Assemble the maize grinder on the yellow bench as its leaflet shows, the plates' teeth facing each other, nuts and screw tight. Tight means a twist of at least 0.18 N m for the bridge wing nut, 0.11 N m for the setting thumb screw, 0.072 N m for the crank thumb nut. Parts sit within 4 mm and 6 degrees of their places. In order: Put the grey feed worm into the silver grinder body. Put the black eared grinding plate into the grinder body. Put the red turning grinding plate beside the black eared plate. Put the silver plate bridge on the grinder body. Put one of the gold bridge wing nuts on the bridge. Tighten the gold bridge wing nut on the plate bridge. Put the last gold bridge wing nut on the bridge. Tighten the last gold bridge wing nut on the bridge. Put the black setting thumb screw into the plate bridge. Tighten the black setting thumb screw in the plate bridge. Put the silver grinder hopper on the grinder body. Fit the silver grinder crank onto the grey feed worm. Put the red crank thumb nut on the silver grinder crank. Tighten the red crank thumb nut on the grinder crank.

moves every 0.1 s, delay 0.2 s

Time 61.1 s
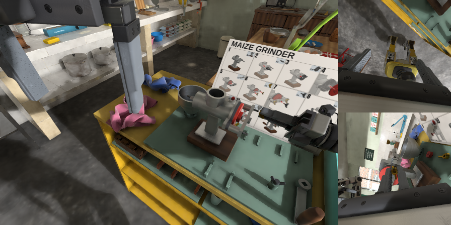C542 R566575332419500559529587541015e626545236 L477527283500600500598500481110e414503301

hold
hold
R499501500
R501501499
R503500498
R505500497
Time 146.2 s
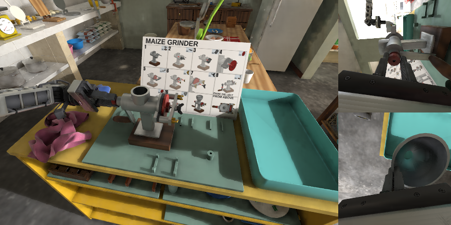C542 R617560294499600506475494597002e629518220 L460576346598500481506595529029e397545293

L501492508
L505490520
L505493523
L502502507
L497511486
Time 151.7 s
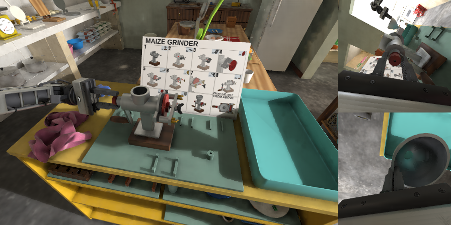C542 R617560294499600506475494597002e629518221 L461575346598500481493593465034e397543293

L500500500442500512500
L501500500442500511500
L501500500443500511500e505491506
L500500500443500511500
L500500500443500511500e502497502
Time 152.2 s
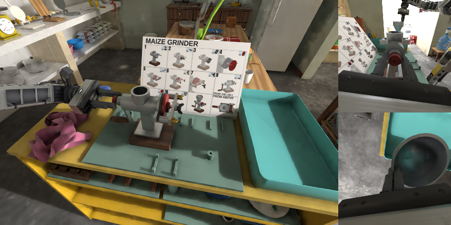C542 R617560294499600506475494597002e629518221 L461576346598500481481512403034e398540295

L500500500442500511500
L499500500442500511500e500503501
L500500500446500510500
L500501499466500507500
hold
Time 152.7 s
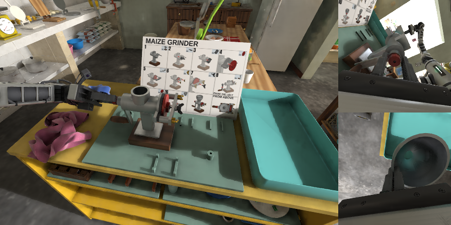C542 R617560294499600506475494597002e629518220 L461576346598500480489418444034e399537296

L500500500498500500500
hold
hold
L500499499501501500466
L499499499505501499500
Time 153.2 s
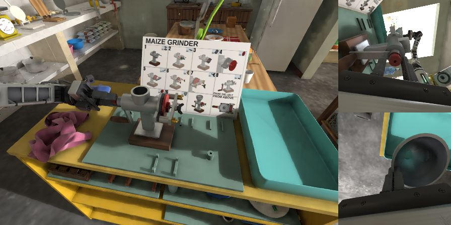C542 R617560294499600506475494597002e629518220 L461576346598500480492408462034e399537296

L499499500524500495500
L499499500545500491500
L499499500555500489500
L499499500557500488500
L499499500558500488500
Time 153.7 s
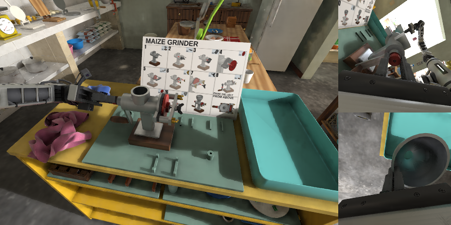C542 R617560294499600506475494597002e629518220 L461576346598500480485435426026e399539296

L499499500558500488500
L499499500558500488500
L499499500558500488500e498504497
L499499500557500488500
L499500500553500489500
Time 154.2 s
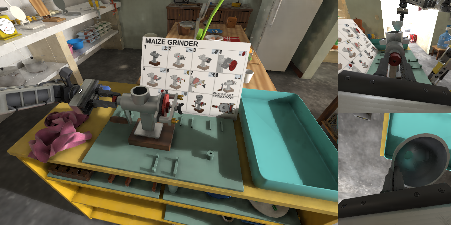C542 R617560294499600506475494597002e629518220 L461576346598501480481537409026e397543293

L499500500534500492500
L499500500513500496500
hold
hold
L499500500522499495500
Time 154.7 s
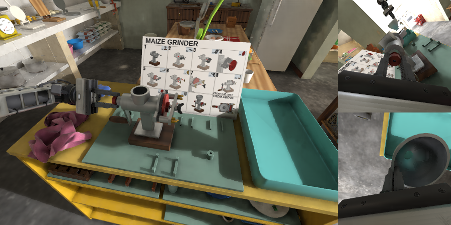C542 R617560294499600506475494597002e629518221 L461575346598500480489585449026e397545292

L499499500545499491500
L499499500555500489500e499504497
L499499500556500488500
L499499500556500488500
L500499500556500488500
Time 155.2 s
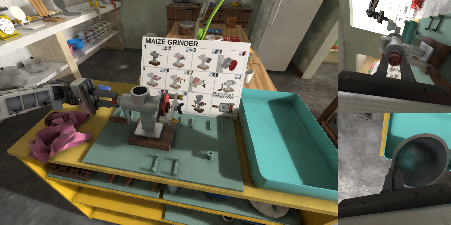C542 R617560294499600506475494597002e629519220 L461576346598501480501600509026e396547291

L500499500555500488500e500505498
L500499500555500488500
L500499500556500488500
L500499500552500489500
L500499499533500493500
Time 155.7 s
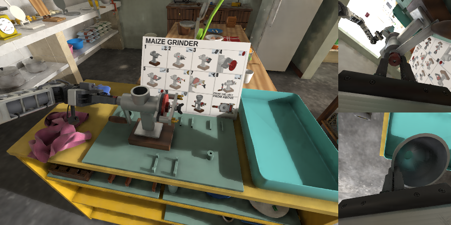C542 R617561294499600506475494597002e629518220 L461576346598500480517551584026e396550290

hold
hold
hold
L500501500519501496500
L500501500538501493500e502503500
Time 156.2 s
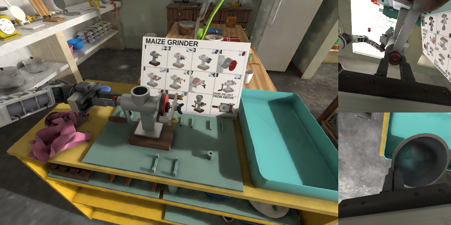C542 R617560294499600506475494597002e629518221 L461575346598500481519503598025e396553289

L500501500546500491500
L500500500547500491500
L500500500547500491500
L500500500543499491500
L500500501527500494500e501501500
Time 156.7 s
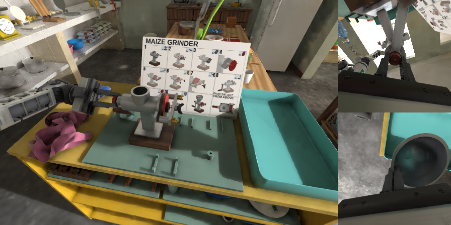C542 R617560294499600506475494597002e629518221 L461575346598500479516437576025e397555289

L500500501510500498500
hold
hold
L500499501478499505500
L500499501454499509500
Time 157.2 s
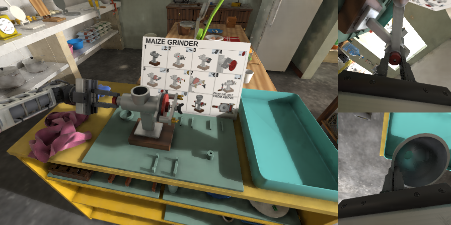C542 R617560294499600506475494597002e629518221 L461575346598500479511415552025e397556289

L500500500444500511500
L500500501448500510500
L500500500468500506500
L499500500488500502500
hold
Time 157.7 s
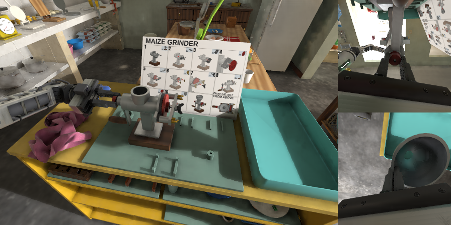C542 R617560294499600506475494597002e629518221 L461575346598500480520479596025e396554289

hold
L500500500500500500515
L500500500500500500511
hold
hold
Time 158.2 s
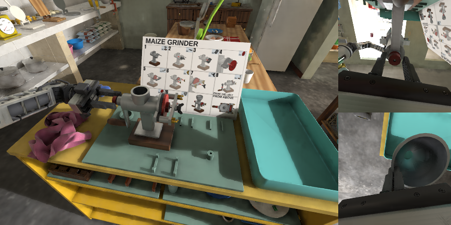C542 R617560294499600506475494597002e629518221 L461575346598500480520483597040e396553289

L500500500497500501500
L499500500477500505500e499494502
L499500500456500509500
L499500500445500511500
L500500500443500511500
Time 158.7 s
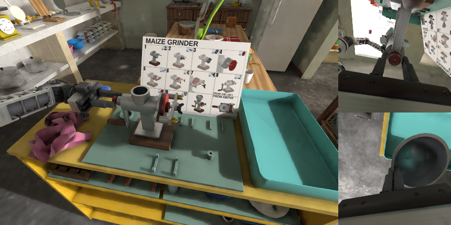C542 R617560294499600506475494597002e629518221 L461575346598500480520507598036e396552289

L500500500443500511500e500491502
L500500500443500511500
L500500500443500511500
L500501500443500511500
L500500500444500512500
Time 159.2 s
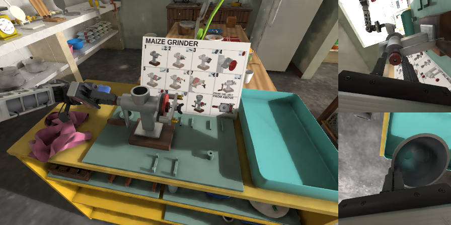C542 R617560294499600506475494597002e629518221 L461575346598500480509591541036e396549291

L500500500444500512500e500491502
L500499500443500511500
L500500500443500511500
L500500500443500511500e502492504
L500500500443500511500
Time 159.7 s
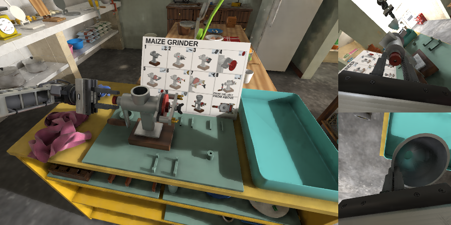C542 R617560294499600506475494597002e629518221 L461575346598500480488581442036e397545292

L500500499443500511500
L500500499447500511500
L499500500467500507500
L499500500488500503500
hold
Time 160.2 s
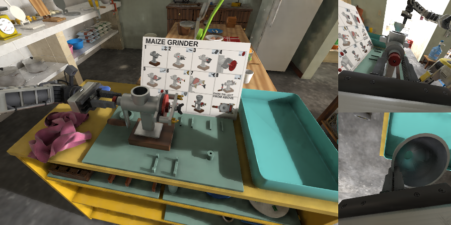C542 R617561294499600506475494597002e629518220 L461576346598500480480493402036e397542294

hold
L500500500500500499464
hold
hold
hold
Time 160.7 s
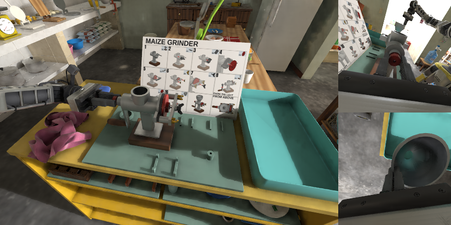C542 R617561294499600506475494597002e629518221 L461576346598500480481488403027e397542294

L500500500504500500500
L500500500520501496500
L501501500537500492500e501503501
L501501499545500491500
L501501500547500491500
L501500500547500491500
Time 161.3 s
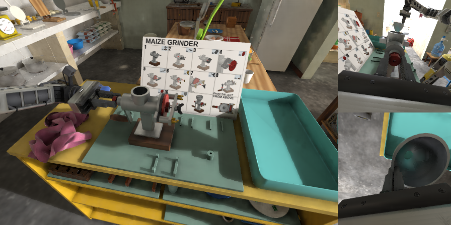C542 R617560294499600506475494597002e629518221 L461576346598500480480517403026e397543294

L500500500547500491500
L500499500548500490500
L500499500545500491500
L500499499528500494500
hold
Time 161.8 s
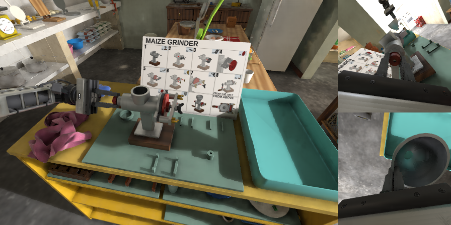C542 R617560294499600506475494597002e629518221 L461576346598500480490587452025e397546292

hold
hold
L500499500501500499500
L500499500504500498500
L500500500521500495500e501500501
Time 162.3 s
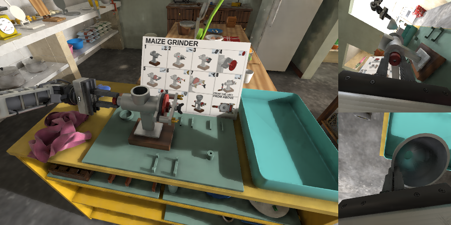C542 R617560294499600506475494597002e629518220 L461575346598501480494596474025e396547292

L501500500536500492500
L500500500528500494500
L500500500511500497500
hold
hold
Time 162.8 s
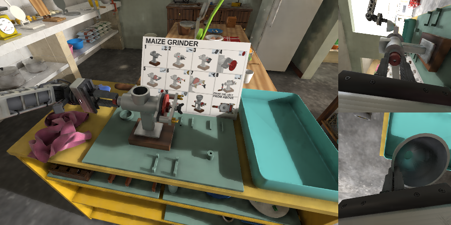C542 R617560294499600506475494597002e629518221 L461576346598500479502600510025e397547292

L501500500478499504500
L501500500455499508500
L501500500448500510500
L500500500450500510500e501492503
L500500500455500509500
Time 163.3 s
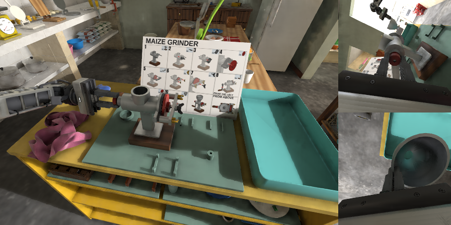C542 R617560294499600506475494597002e629518221 L461576346598500480494595469025e397547292

L500500500460500508500
L500500500467501507500
L500500500473500505500
L500500500481500504500
L500500500489500502500
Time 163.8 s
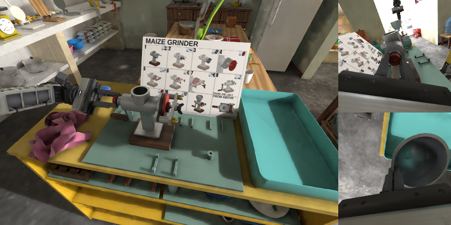C542 R617560294499600506475494597002e629518221 L461576346598500480482547414025e397544293

L500500500495501501500
hold
hold
L500500499500500500515
hold
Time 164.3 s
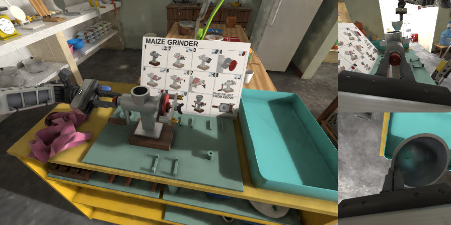C542 R617560294499600506475494597002e629518221 L461576346598500480481533408025e397544294

L500500500
hold
hold
hold
R489494505500498500500 L490500501
R477489511500496500500 L481499503
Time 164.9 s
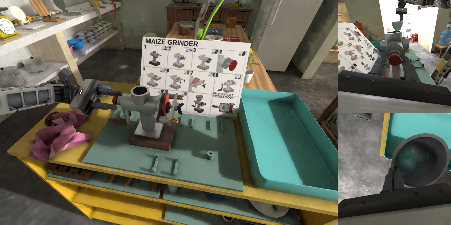C542 R617560294499600506475494597002e629518220 L461576346598500480481533408040e397544293

R462484517500494500500 L477494505
R451481520500493501500 L478487504
R443479521500492501500e485471535 L479477504
R439480522500492501500e480470538 L479472504
R437481523500492501500e476472540 L479470504e496485499
